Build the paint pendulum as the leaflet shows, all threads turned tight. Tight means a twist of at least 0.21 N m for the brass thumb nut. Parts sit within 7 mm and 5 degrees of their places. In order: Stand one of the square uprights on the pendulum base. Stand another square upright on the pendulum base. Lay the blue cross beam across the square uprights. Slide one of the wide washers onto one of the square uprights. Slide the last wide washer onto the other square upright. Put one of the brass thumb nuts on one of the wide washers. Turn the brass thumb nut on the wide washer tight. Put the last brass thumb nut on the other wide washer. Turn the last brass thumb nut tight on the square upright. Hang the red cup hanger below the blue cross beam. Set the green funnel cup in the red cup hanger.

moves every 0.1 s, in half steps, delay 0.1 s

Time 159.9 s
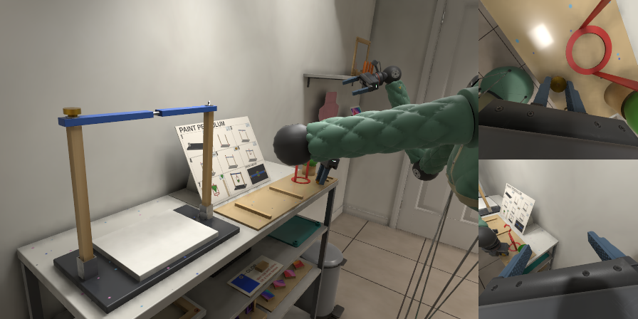C517 R635515637406534498485464592110e742606613 L594613559478597497487500599029e543547451

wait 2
L501484496
L499466496
L492438485503498503500
L479418471507494504500e481456473
L464416454511490505500
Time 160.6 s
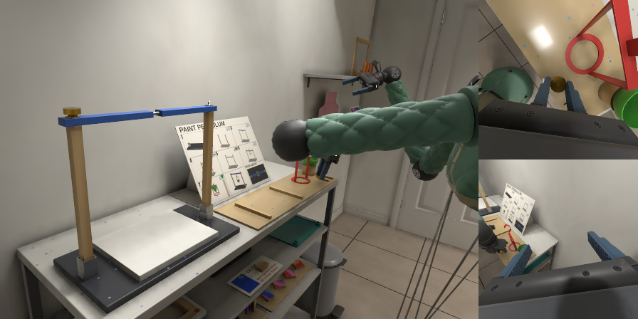C517 R635516637406534498485464592110e742606613 L592604557477597498486498599029e542544450

L451428440513488506500
L443434431515486506500
L443436431516486509500
L445438434516488509500
L445438434517488507500e487468404
